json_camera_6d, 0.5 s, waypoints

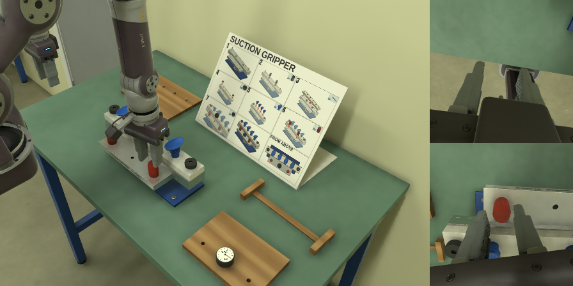R -157 35 1011, 0 76 65, -86 -33 38, 33. L -467 -184 1170, 0 76 65, 71 46 -53, 44. Base. Camera 838, 0 -76 -65
{"right": {"position": [-0.157, 0.035, 1.011], "rotation": [-0.507, 0.562, -0.654, -0.862, -0.331, 0.384], "gripper": 0.033}, "left": {"position": [-0.467, -0.184, 1.170], "rotation": [0.701, -0.466, 0.539, 0.713, 0.459, -0.530], "gripper": 0.044}, "base": [0.000, 0.000, 0.000]}

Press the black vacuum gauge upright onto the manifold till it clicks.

{"right": {"position": [-0.032, 0.152, 0.920], "rotation": [-0.101, 0.652, -0.751, -0.995, -0.062, 0.079], "gripper": 0.052}, "left": {"position": [-0.466, -0.184, 1.169], "rotation": [0.701, -0.466, 0.539, 0.713, 0.459, -0.530], "gripper": 0.044}, "base": [0.000, 0.000, 0.000]}
